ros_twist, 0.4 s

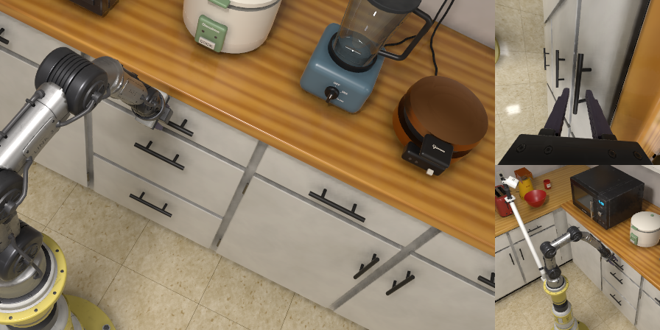R 484 -48 809, 48 -5 -88, 88 0 48, 32. Camera -218 -306 1871, 55 2 -84, 38 -89 23

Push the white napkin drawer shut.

twist: {linear: {x: -0.114, y: 0.008, z: 0.119}, angular: {x: 0.01, y: 0.20, z: -0.02}}
gripper: {position: 0.080}
